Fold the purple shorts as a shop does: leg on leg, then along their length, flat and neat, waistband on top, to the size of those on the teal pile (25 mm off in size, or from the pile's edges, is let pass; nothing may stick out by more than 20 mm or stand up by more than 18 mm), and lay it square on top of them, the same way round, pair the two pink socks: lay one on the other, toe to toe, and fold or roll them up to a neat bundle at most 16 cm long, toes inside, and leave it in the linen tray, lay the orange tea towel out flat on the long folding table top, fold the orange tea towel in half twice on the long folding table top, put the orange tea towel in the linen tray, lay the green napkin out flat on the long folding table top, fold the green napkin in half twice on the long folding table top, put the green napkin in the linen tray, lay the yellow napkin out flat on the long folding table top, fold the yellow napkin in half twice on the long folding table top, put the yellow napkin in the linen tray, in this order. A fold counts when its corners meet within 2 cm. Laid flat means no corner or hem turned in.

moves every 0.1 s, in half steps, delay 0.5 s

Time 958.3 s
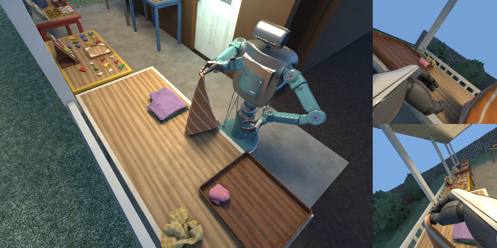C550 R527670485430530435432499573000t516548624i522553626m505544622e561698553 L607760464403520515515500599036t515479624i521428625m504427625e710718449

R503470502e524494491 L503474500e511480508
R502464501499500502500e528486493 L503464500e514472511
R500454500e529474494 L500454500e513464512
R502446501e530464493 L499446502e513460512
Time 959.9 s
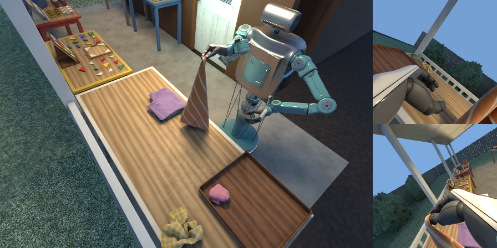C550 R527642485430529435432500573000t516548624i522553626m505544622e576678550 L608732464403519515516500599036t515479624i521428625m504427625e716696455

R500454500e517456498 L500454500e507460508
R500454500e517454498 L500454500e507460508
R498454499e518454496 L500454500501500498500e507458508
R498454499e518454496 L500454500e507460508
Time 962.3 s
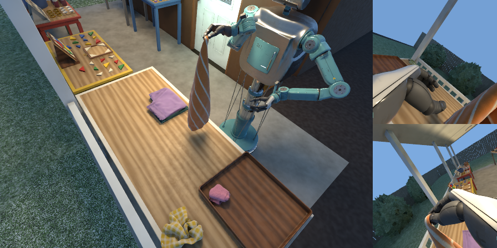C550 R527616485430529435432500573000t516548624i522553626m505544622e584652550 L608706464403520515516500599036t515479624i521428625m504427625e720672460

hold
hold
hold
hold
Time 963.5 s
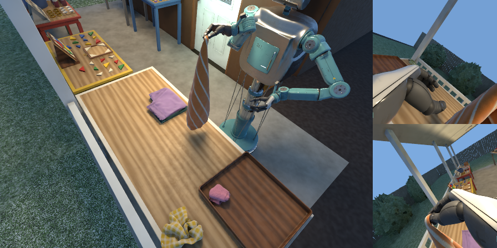C550 R527617485430530435432500573000t516548624i522553626m505544622e584653550 L608707464403520515516500599036t515479624i521428625m504427625e720673460

R528572523501488498500e465548553 L507560528498496496500
R531572528500484500500e463546559 L509560532498496496500
R537570531500484500500 L506560535501496496500
R542566531501484498500 L503556535501494496500
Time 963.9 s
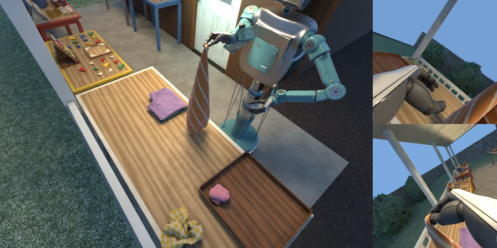C550 R530631487430530435432500573000t516548624i522553626m505544622e579662556 L608716467403520515516500599036t515479624i521428625m504427625e719679464

R543562533501484498500e500558550 L502554534499494494500
R545560534501484498500 L500554533499496494500
R545556537498484499500 L496554535499496494500
R547552538498484499500 L495552536499496494500
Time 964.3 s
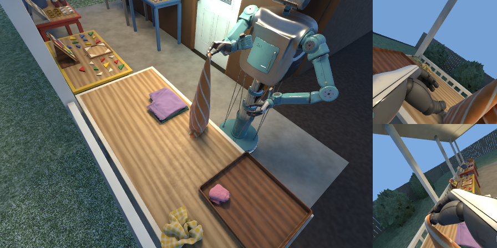C550 R537646493437529428425499566000t516548624i522553626m505544622e572673568 L609729473403522513513500599036t515479624i521428625m504427625e717686470

R548552539500486500500e506538555 L494550538501494496500
R548548536500486500500 L491546536501494496500
R538538529500490500500 L490538530
R527528520501492498500 L494526521500498497500
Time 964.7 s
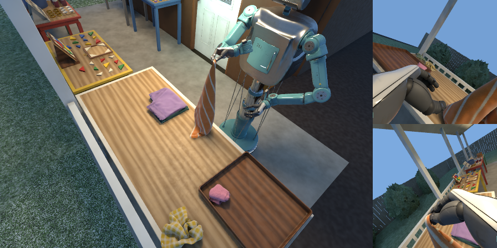C550 R547659499446530421417500556000t516548624i522553626m505544622e573685579 L609741480404526509510500600036t515479624i521428625m504427625e713694477

R516514509 L497514510
hold
hold
hold
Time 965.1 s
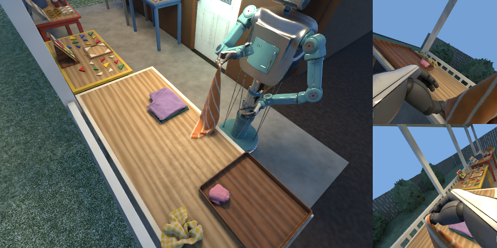C550 R557668507454530416412500548000t516548624i522553626m505544622e575692590 L608750487404528506506500600036t515479624i521428625m504427625e709701485

hold
hold
hold
hold
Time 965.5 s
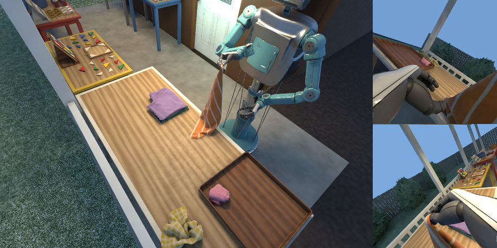C550 R559670508456530416412500547000t516548624i522553626m505544622e576694592 L607752489404529506506500600036t515479624i521428625m504427625e708702487

hold
hold
hold
hold
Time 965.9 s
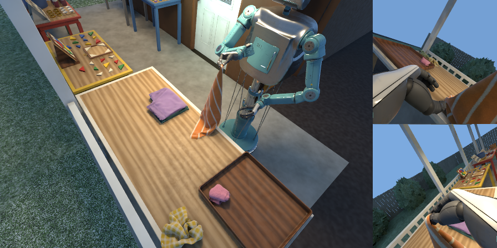C550 R559670508456530416412500547000t516548624i522553626m505544622e576694592 L607752489404529506506500600036t515479624i521428625m504427625e708702487

hold
hold
hold
hold
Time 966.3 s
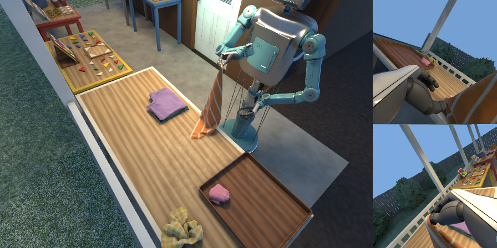C550 R559670508456530416412500547000t516548624i522553626m505544622e576694592 L607752489404529506506500600036t515479624i521428625m504427625e708702487

hold
hold
hold
hold
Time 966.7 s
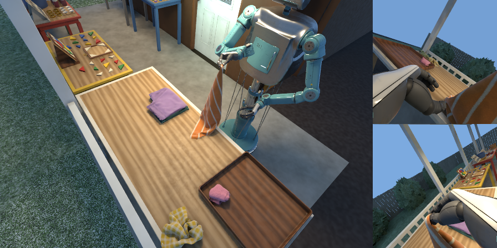C550 R559670508456530416412500547000t516548624i522553626m505544622e576694592 L607752489404529506506500600036t515479624i521428625m504427625e708702487

R492502514500502500500 L498500506500502500500
R482504531500506500500 L496502512
R469506547500510500500e501514538 L493502520498504499500
R461506558500512500500e516526545 L490504523498506499500
R460508563500514500500e531534548 L489504522500508500500
R462508564499514502500e534532548 L488504523500508500500
R460506563499514502500 L489502524500508500500
R457506563499516502500e515516546 L488504526500506500500
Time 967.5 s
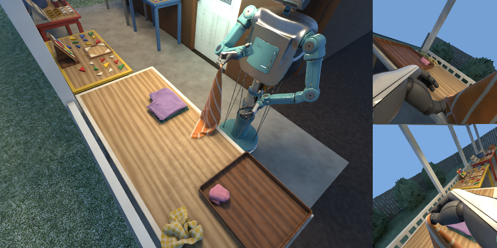C550 R556671512453530417413500549000t516548624i522553626m505544622e575695596 L607752490404529507507500600036t515479624i521428625m504427625e707702487

R457508563500516500500e520516543 L488504523500506500500
R461510561500514500500 L488504523500508500500
R461508561500514500500 L489504524500508500500
R460508560499514502500 L489504524501506498500
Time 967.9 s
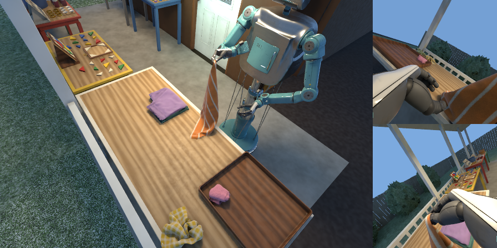C550 R548672525446530422418500557000t516548624i522553626m505544622e580701607 L604753495405529512512500599036t515479624i521428625m504427625e706703488

R467506550500512500500e493494540 L490504520501506498500
R478504533500508500500 L492504514
R488500516 L495502506
R496500505500502500500 L499500502
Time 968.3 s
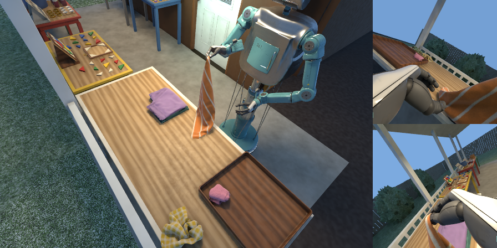C550 R539674539438530427424500565000t516548624i522553626m505544622e583703616 L602754501406529516517500598036t515479624i521428625m504427625e704704490

hold
hold
hold
hold
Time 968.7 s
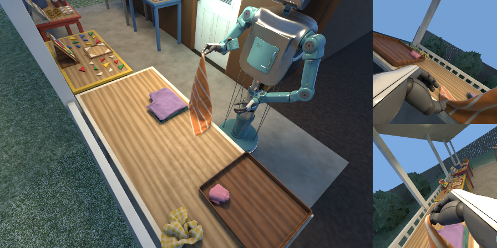C550 R533675548433529432428500570000t516548624i522553626m505544622e582702623 L600755505407530520520500598036t515479624i521428625m504427625e702705491

hold
hold
hold
hold
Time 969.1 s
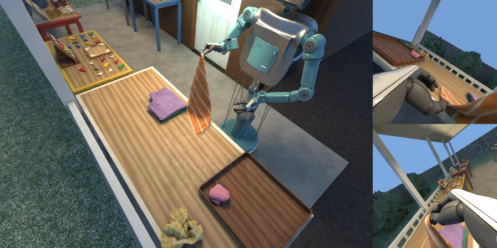C550 R532675548433530432429500570000t516548624i522553626m505544622e582702623 L600755505407530520520500598036t515479624i521428625m504427625e702705491

hold
hold
hold
hold
